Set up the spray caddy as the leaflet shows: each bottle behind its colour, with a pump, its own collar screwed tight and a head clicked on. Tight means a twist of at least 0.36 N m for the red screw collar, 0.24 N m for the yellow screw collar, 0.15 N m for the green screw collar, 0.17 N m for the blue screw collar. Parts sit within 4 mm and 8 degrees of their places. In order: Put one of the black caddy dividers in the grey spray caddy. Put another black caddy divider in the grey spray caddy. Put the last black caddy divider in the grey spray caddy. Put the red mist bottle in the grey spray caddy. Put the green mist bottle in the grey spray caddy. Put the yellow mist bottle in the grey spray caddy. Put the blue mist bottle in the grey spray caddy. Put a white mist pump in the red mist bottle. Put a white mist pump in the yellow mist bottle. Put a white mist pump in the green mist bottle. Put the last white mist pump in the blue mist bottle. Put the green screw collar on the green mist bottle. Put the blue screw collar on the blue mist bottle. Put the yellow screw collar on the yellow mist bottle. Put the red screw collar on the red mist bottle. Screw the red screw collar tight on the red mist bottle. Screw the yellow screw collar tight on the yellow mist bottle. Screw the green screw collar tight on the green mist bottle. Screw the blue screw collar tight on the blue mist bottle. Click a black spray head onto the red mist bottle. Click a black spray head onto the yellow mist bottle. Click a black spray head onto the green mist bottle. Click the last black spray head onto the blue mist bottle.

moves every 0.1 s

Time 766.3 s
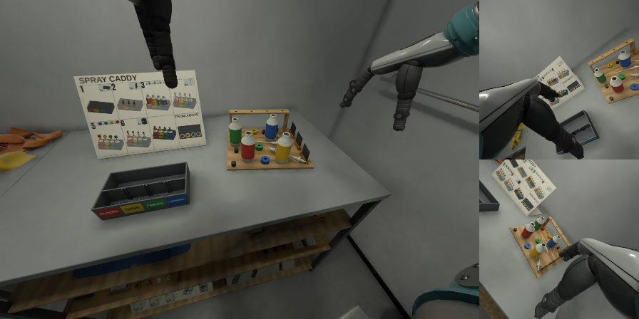C541 R569538332500600500461500592096t515488623i521606624m504606625e624539284 L473515320500600500539500408096t515512623i521394624m504394625e428505267 E477541

hold
R500496496500498498500
R499490490501495496500
R503483481501496496500
R510479472
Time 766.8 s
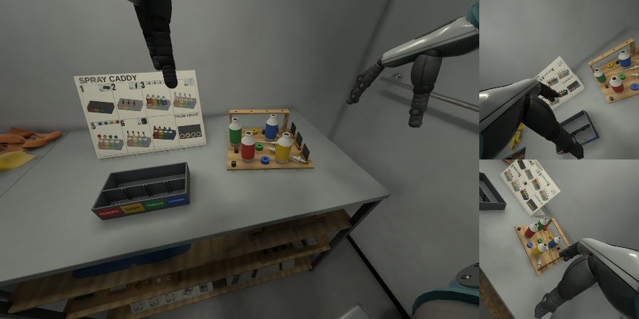C541 R570532326505600501457501590096t515488623i521606624m504606625e625535283 L473515320500600500539500408096t515512623i521394624m504394625e428505267 E477541

R514481472500502501500
R514488479499504504500
R510494488498504504500
hold
hold
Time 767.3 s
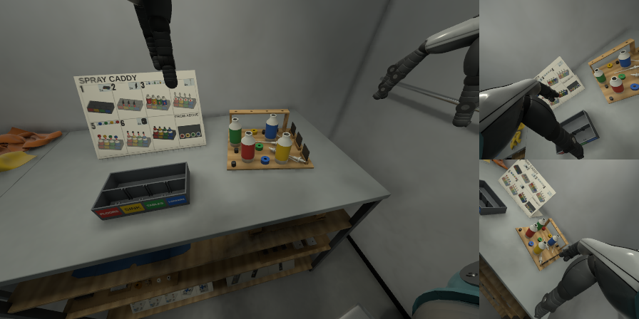C541 R575528318500600500461500592096t515488623i521606624m504606625e625537283 L473515320500600500539500408096t515512623i521394624m504394625e428505267 E477541

R500500500500500500500
B500498496
B501492487
B503483475
B504475462
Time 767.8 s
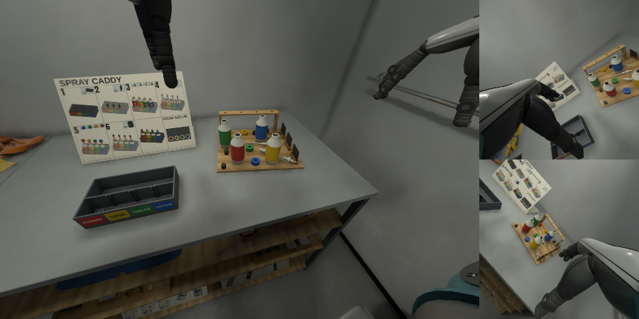C541 R575528318500600500461500592096t515488623i521606624m504606625e623537284 L473515320500600500539500408096t515512623i521394624m504394625e426505265 E477541

B504468451
B505463443
B505458436
B505455430
B505453427
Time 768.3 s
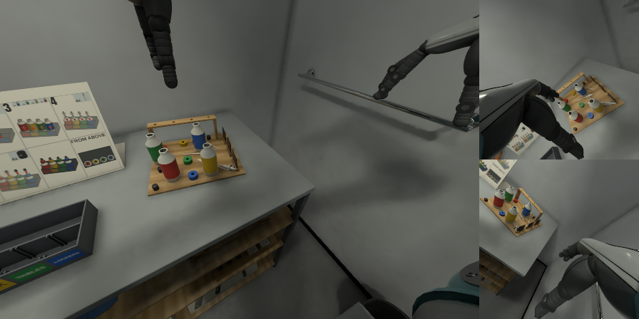C541 R575528318500600500461500592096t515488623i521606624m504606625e620537284 L473515320500600500539500408096t515512623i521394624m504394625e424505263 E477541

B505452426
B505453428
B505456432
B504461438
B504466446
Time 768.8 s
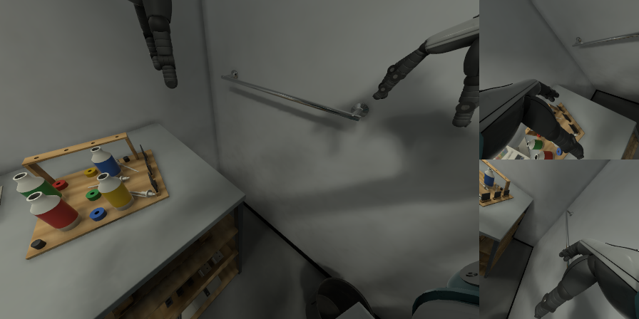C541 R575528318500600500461500592096t515488623i521606624m504606625e621537284 L473515320500600500539500408096t515512623i521394624m504394625e425505264 E477541

B504472456
B503479467
B502486479
B501494491
hold
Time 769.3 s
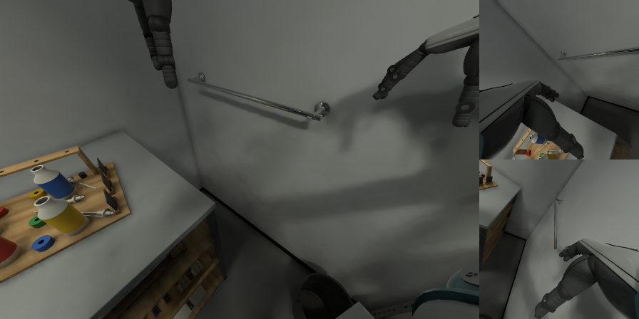C541 R575528318500600500461500592096t515488623i521606624m504606625e624537283 L473515320500600500539500408096t515512623i521394624m504394625e428505267 E477541

hold
hold
hold
hold
hold
E501500
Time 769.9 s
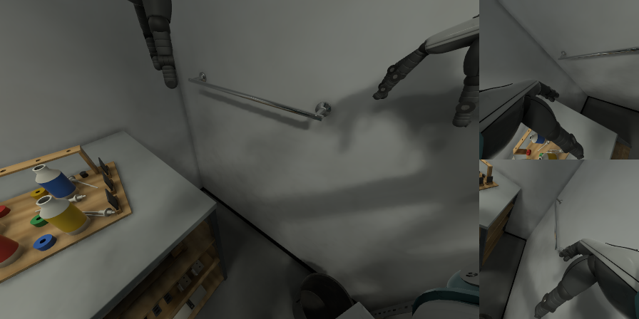C541 R575528318500600500461500592096t515488623i521606624m504606625e625537283 L473515320500600500539500408096t515512623i521394624m504394625e428505267 E477541

E513497
E537490
E568482
E599474
E625468
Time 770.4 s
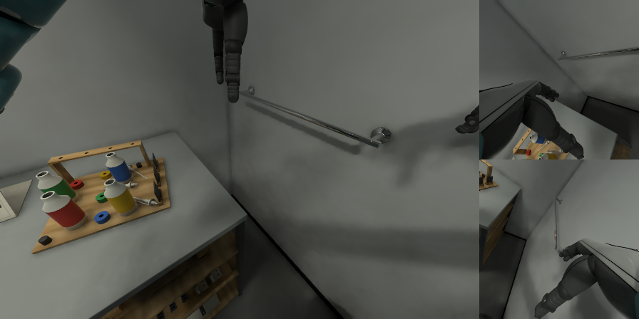C536 R598529290500600500492500600096t515488623i521606624m504606625e635539240 L502516323500600500508500400096t515512623i521394624m504394625e443506287 E495536

E642463
E651461
E649461
E638465
E617470
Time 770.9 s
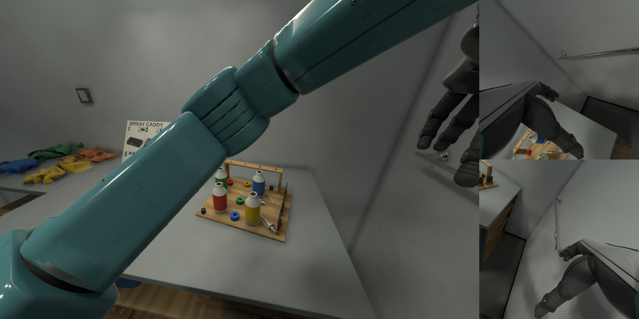C524 R611534200500600500566500575096t515488623i521606624m504606625e602543139 L569521292500600500434500425096t515512623i521394624m504394625e501511309 E541524

E589477
E554486
hold
hold
hold
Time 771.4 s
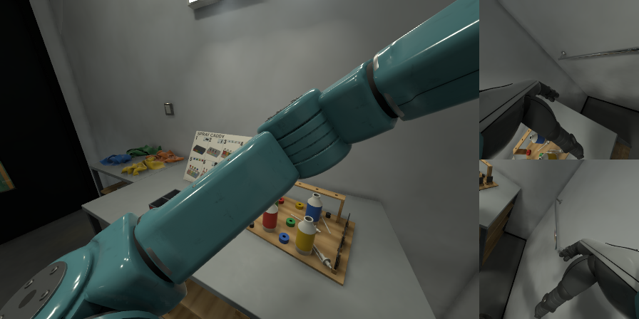C521 R601535173500600500582500557096t515488623i521606624m504606625e577545117 L582522273500600500418500443096t515512623i521394624m504394625e521512306 E555521

hold
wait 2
L498508508500505500500t500499500i500501500m500502500e495504514
L496517516500510500500t500493501i500507501m500507500e488509529
L494526525500514500500t500489501i500512501m500512500e478509540
L494531528500517500500t500485501i500514501m500512500e473511543
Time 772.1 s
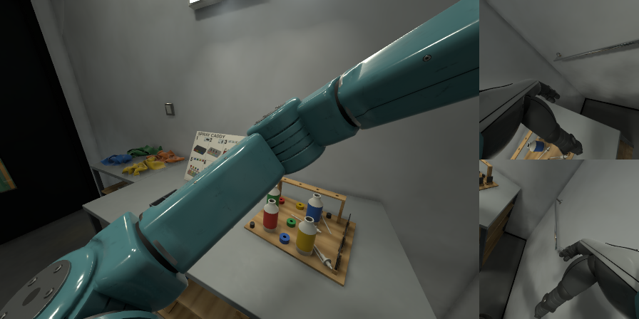C521 R601535173500600500582500557096t515488623i521606624m504606625e576545116 L581527277500600500412500452094t515508624i521399625m504398625e516515317 E555521

L493532530499518500500t500487500i500512500m500512500e472519543
L493532530499519500500t500488500i500511500m500512500
L493533530500519501500t500487500i500511500m500512500
L493532530500518501500t500486500i500512500m500512500
L493532530500518500500t500488500i500512500m500512500
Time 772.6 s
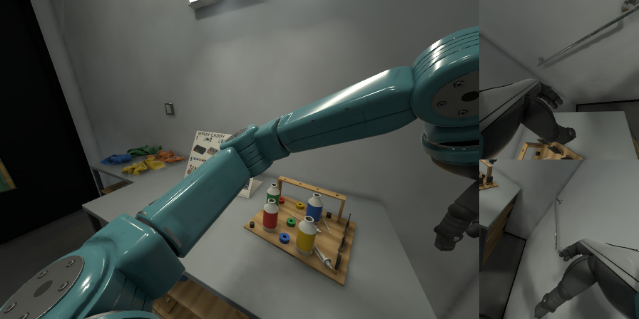C521 R601535173500600500582500557096t515488623i521606624m504606625e576544116 L577546295500600500401500488051t515486624i521420626m504419625e503529336 E555521

L493533530500519500500t500490500i500512500m500512500
L493533530499519500500t500491500i500513500m500512500
L493533530499518500500t500491500i500506500m500511500
L493532531500518500500t500492500i500506500m500505500
L493532531500519500500t500496500m500504500
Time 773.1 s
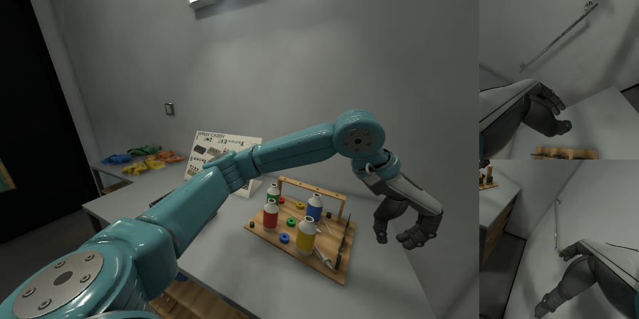C521 R601535173500600500582500557096t515488623i521606624m504606625e576544116 L573564312500600500403500523021t515472625i521435626m504436625e490545346 E555521

L493533530500519500500t500500499m500501500
L493533530501519500500t500493498i500506498m500505499
L493533530501519500500t500498500i500501500m500501500
L493531529500518500500t500495499i500504499m500502499
L495526523500515500500t501490497i500507498m500503499
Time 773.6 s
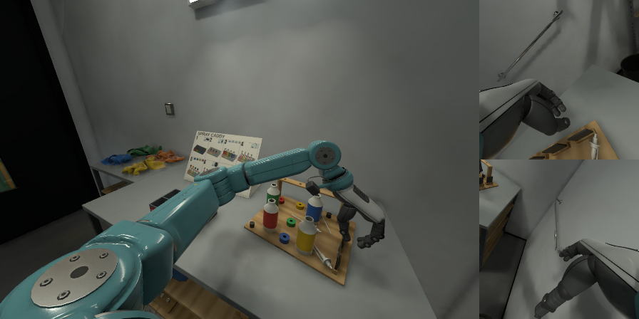C521 R601535173500600500582500557096t515488623i521606624m504606625e576544116 L569582328500600499416501555013t515467624i521439625m504439625e483557348 E555521

L496519517501511500500t500502500i500498500m500499500
L498510509
hold
hold
Lt500501501
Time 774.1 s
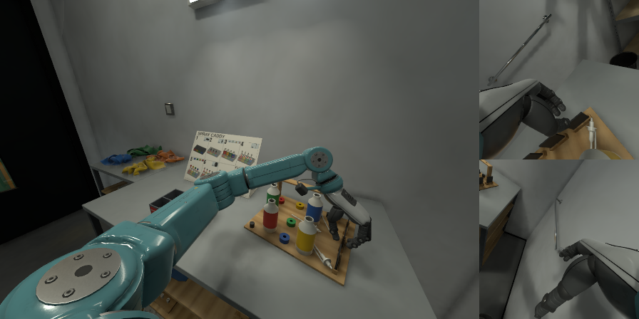C521 R601535173500600500582500557096t515488623i521606624m504606625e576544116 L568587332500600500422500563016t515469624i521438625m504438625e483559348 E555521

L500501500
L500508499500501501500
L499515499
L500519499
L500519500
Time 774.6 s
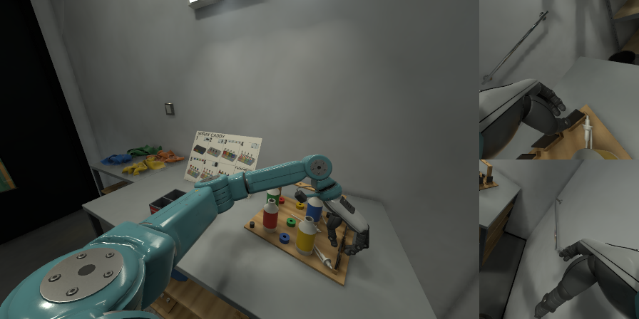C521 R601535173500600500582500557096t515488623i521606624m504606625e576544116 L568593332499600500423500563016t515469624i521438625m504438625e483561347 E555521

L500515500
L499511500
L500506500
hold
L500500500
Lt500497500i500502500m500502500
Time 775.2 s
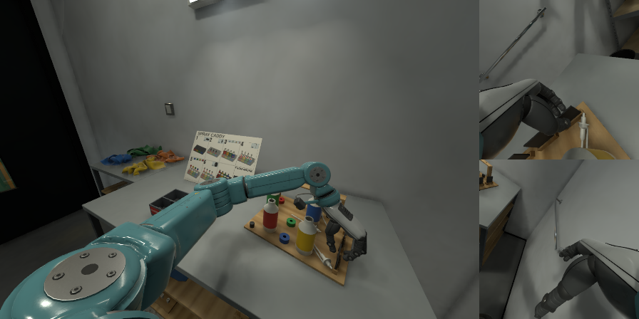C521 R601535173500600500582500557096t515488623i521606624m504606625e576544116 L568597332500600500423500563016t515469624i521438625m504438625e482564347 E555521

Lt500495500i500504500m500504500
Lt500495500m500504500
Lt500495500i500504500m500505500
Lt500495500i500504500m500505500
Lt500495500i500504500m500505500
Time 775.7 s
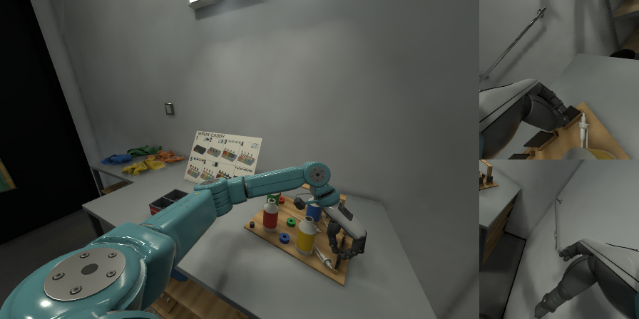C521 R601535173500600500582500557096t515488623i521606624m504606625e576544116 L568597332500600500423500563003t515462625i521443625m504444625e482564347 E555521

Lt500495500i500505500m500505500
Lt499500500i500505500m499500500
Lt500497499i500503500m500501499
L500501500t500493498i500502499m500502499
Lt501489497i500502498m501503499
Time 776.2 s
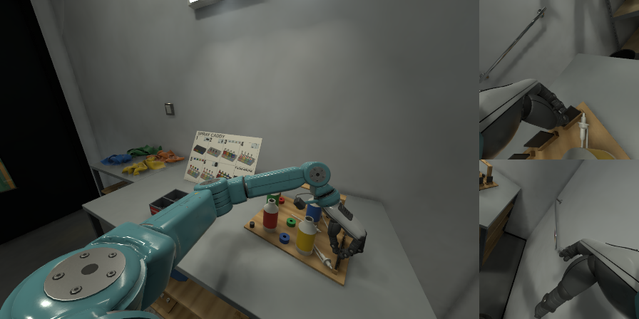C521 R601535173500600500582500557096t515488623i521606624m504606625e576544116 L568597332500600500423500563000t515461625i521446626m504446625e482564347 E555521

Lt501491497
Li499504498
L500498500i499505498m500504498
L500488500
L500476500
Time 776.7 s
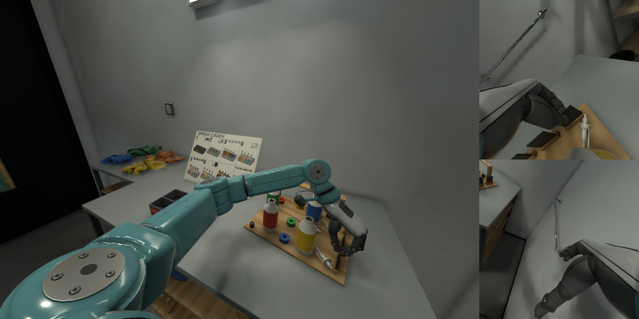C521 R601535173500600500582500557096t515488623i521606624m504606625e576544116 L568594332499600500423500564000t515460624i521445625m504446625e483563347 E555521

L499468500
L495464502500499500500e501481502
L486462505e491481504
L475462509500499500500e483483506
L468463512500498501500e478485506
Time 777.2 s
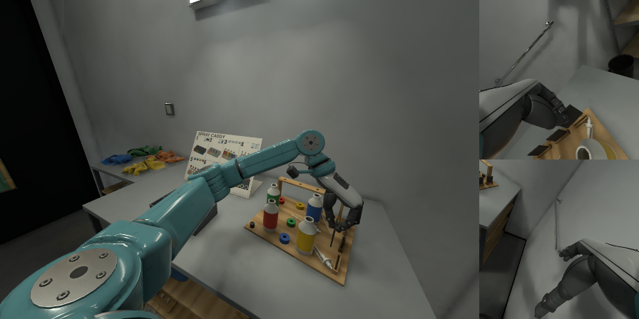C521 R601535173500600500582500557096t515488623i521606624m504606625e576545116 L560575335500600500422499562000t516460624i521445625m504446625e480554349 E555521

L465463513500498501500e476486505
L462465514500498501500e474487504
L460469515500498501500e472487504
L457475516500498501500
L455481517500498501500
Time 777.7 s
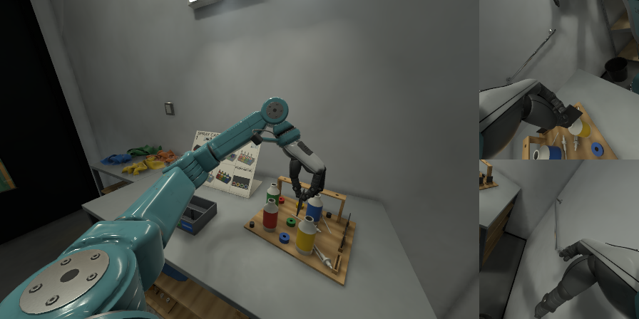C521 R601535172500600500582500557096t515488623i521606624m504606625e576544116 L538557343499600501419499559000t516460624i521445625m504446625e464547351 E555521

L452487517
L451492518500499501500
L451497518500498501500
L450500518500498501500
L450500518500498501500
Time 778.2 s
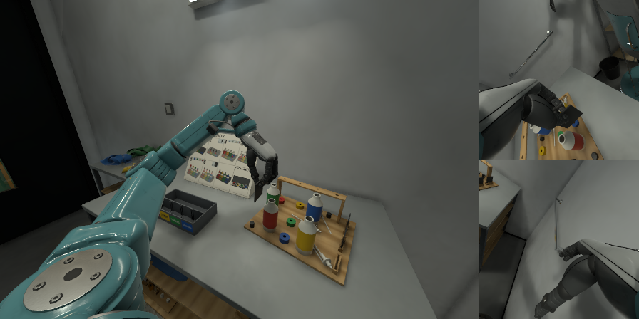C521 R601535172500600500582500557096t515488623i521606624m504606625e576544116 L511555353498600501417498556000t516460624i521445625m504446625e443547349 E555521

L450500519500498501500
L450500519
L450500518500499501500
L451501518500498501500
L451502518501498502500
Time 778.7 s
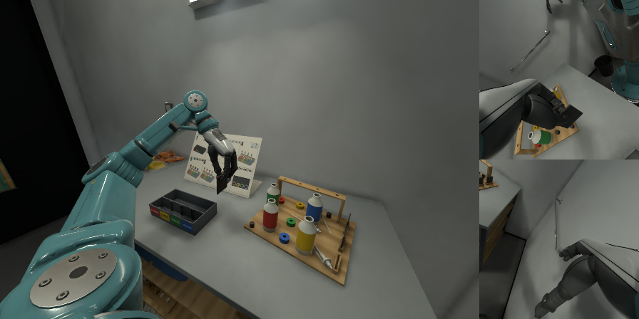C521 R601535172500600500582500557096t515488623i521606624m504606625e576544116 L487555362498600501416498554000t516460624i521445625m504446625e424545341 E555521

L451506518501498502500
L452511518500498501500
L453517517500498501500
L455522516501498501500
L458527515501498501500e483500485
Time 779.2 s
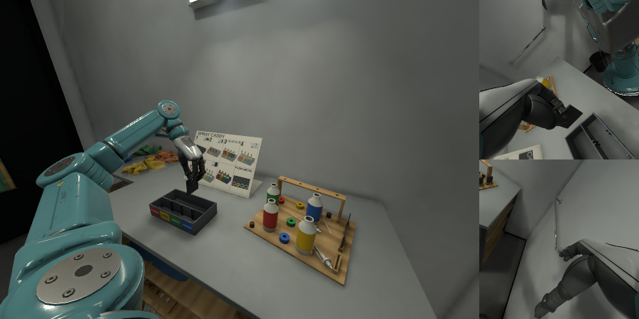C521 R601535172500600500582500557096t515488623i521606624m504606625e576544116 L461562372496600501414496551000t516460624i521445625m504446625e412542332 E555521

L460531515501498501500
L463534514500498501500
L466535512500498501500
L473529510
L480521507501499501500
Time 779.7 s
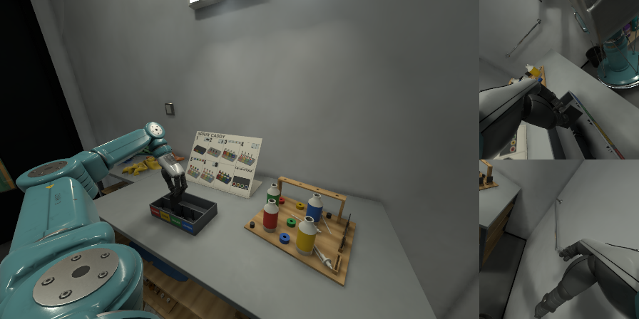C521 R601535173500600500582500557096t515488623i521606624m504606625e576545116 L441581379496600502412496548000t516460624i521445625m504446625e407543327 E555521

L489511504
L496504501
hold
hold
L501500501499503498500
L501501502499505496500
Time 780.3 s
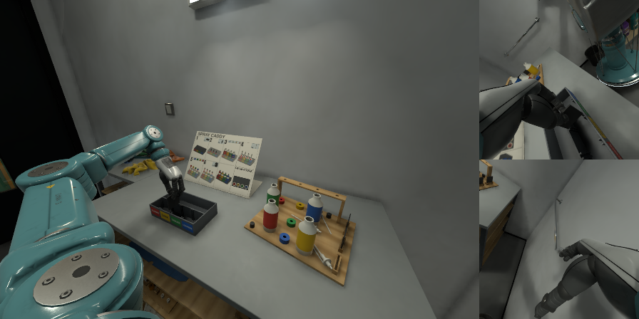C521 R601535173500600500582500557096t515488623i521606624m504606625e576545116 L439583380496600502412495548000t516460624i521445625m504446625e407543327 E555521

L501503502499504496500
L501506501
L500508500500501499500
L500509500
L500511500
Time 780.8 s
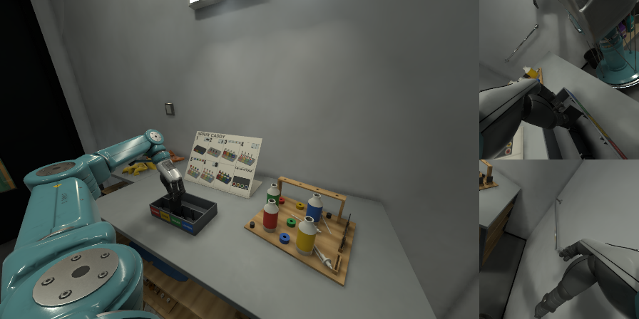C521 R601535173500600500582500557096t515488623i521606624m504606625e576545116 L440586380501600501415500552000t516460624i521445625m504446625e408544328 E555521

L500513500
L500514500
L500515500
L500515500
L500515500
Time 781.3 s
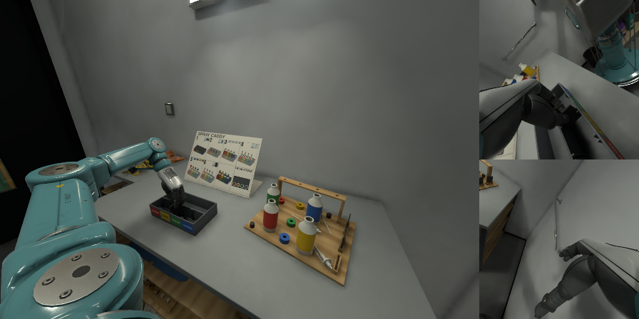C521 R601535173500600500582500557096t515488623i521606624m504606625e576545116 L440593380500600501415500552000t516460624i521445625m504446625e408545328 E555521

L500513500
L500510500
L500505500
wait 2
Lt500496499i500502499m500502499
Lt499500500i500501500m500501500
Lt500501500i500499500m500499500
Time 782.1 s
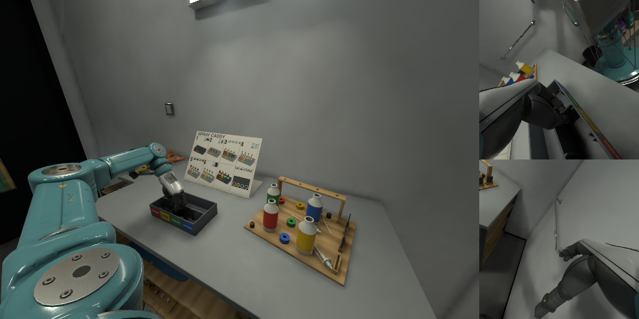C521 R601535173500600500582500557096t515488623i521606624m504606625e576545116 L440598380501600501415500552001t515461625i521445625m504446625e408545328 E555521

Lt500502500i500498500m500498500
Lt500502500i500497500m500497500
Lt500503500i500497500m500497500
Lt500507500i500494500m500493500
Li500496500
Li500497500m500496500
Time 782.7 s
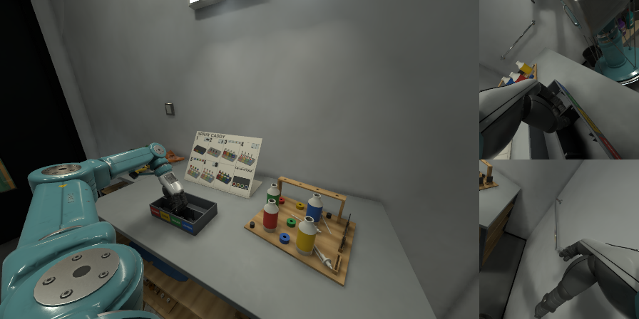C521 R601535173500600500582500557096t515488623i521606624m504606625e576545116 L440598380501600501415500552013t515467625i521439625m504439625e408545328 E555521

hold
Li500499500
hold
L500494500
L501482500
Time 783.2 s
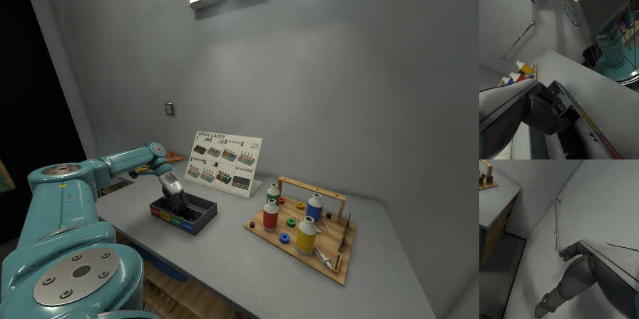C521 R601535173500600500582500557096t515488623i521606624m504606625e576545116 L440597380501600501415500552016t515469625i521438625m504438625e408545328 E555521

L508473498
L520470495
L532470493499501500500
L540471492499502500500
L544474491
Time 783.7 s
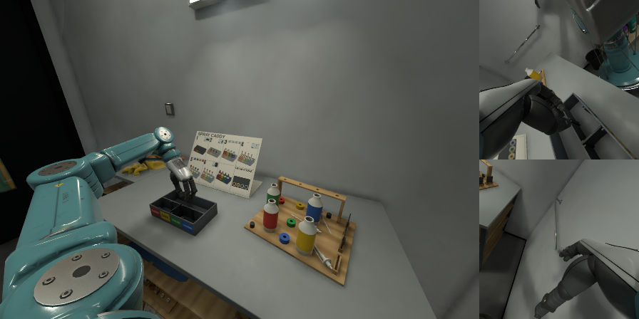C521 R601535173500600500582500557096t515488623i521606624m504606625e576545116 L450583378500600501415500553016t515469625i521438625m504438625e409544329 E555521

L547477490500501500500
L548481489500501499500
L549485489500502499500
L550490489
L552495489499501500500
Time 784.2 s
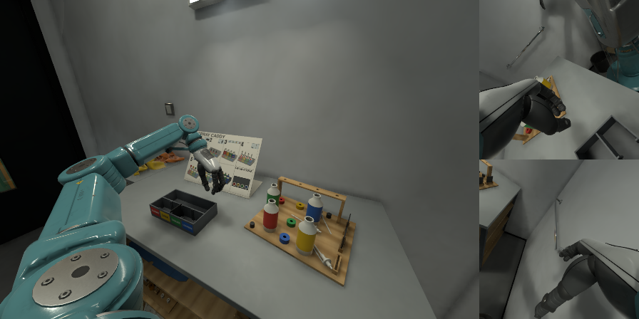C521 R601535173500600500582500557096t515488623i521606624m504606625e576545116 L479572372500600501417499555016t515469625i521438625m504438625e418545337 E555521

L552498488499502500500
L552500489
L552501489500501499500
L551501489500501499500
L551500489500502499500e535502514
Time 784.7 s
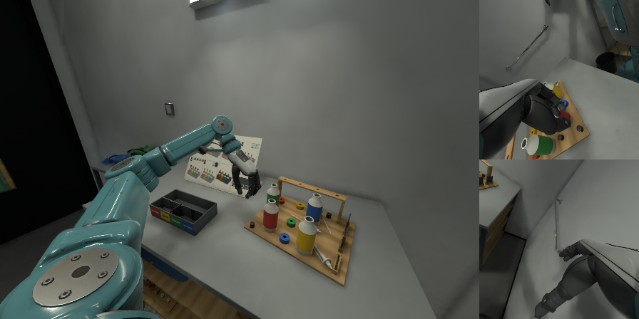C521 R601535173500600500582500557096t515488623i521606624m504606625e576545116 L507572365500600500418500558016t515469625i521438625m504438625e434548346 E555521

L552500488
L552500489500501500500
L552500489500501500500
L552501489
L551503488501501499500
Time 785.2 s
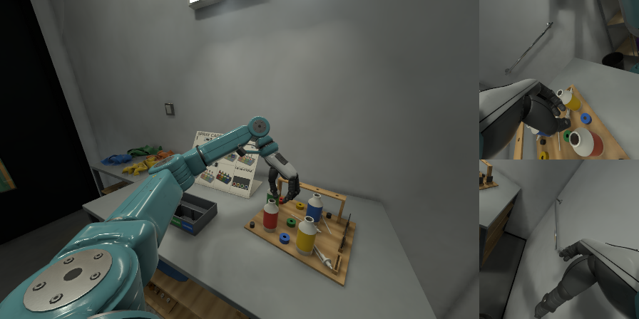C521 R601535173500600500582500557096t515488623i521606624m504606625e576545116 L535572359499600500420500560016t515469625i521438625m504438625e457549351 E555521

L551506488501502500500
L551510489500502500500e545498497
L550513489
L549515489500501499500
L548519490
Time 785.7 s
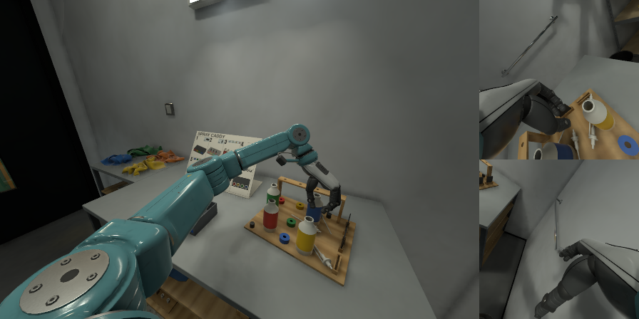C521 R601535173500600500582500557096t515488623i521606624m504606625e576545116 L560577353499600500421500562016t515469625i521438625m504438625e482549349 E555521

L546523490501501499500
L540522491501502500500
L531517493
L520510496
L508505499
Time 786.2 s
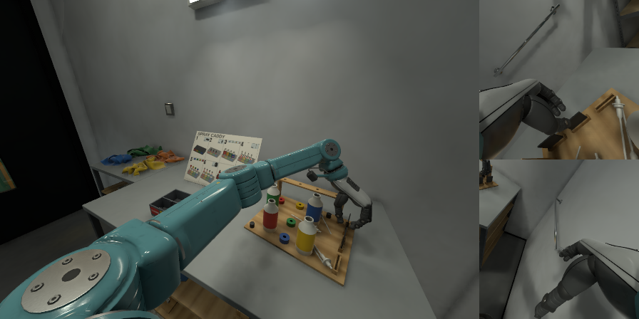C521 R601535173500600500582500557096t515488623i521606624m504606625e576545116 L581587349499600500423499564016t515469625i521438625m504438625e501551340 E555521

hold
hold
hold
L500507500500500499500
L500515500
